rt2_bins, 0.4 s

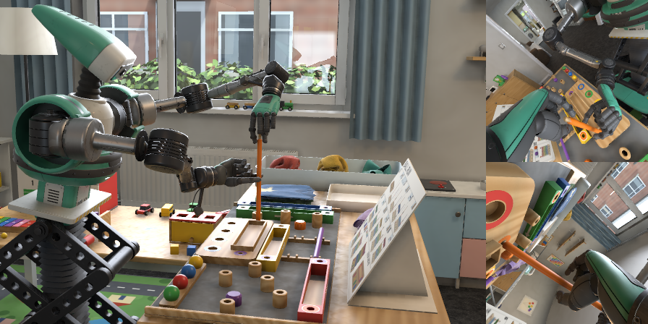R 520 175 172, 100 0 3, 0 100 1, 20, tips 15 22 124, 15 71 125, 7 43 74, -10 40 66, -22 39 59. L 526 172 292, 0 0 -100, 23 97 0, 0, tips 3 -36 124, 27 -56 125, 7 -45 70, -10 -42 62, -22 -41 56. Base. Camera 731 -1541 549, -15 97 -19, 99 15 1

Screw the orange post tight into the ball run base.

0 128 128 128 128 128 128 201 128 128 128 128 128 128 128 128 128 128 128 128 128 128 128 128 128 128 128 128 128 236 138 130 128 119 126 128 128 128 128 128 128 128 128 128 128 128 128 128
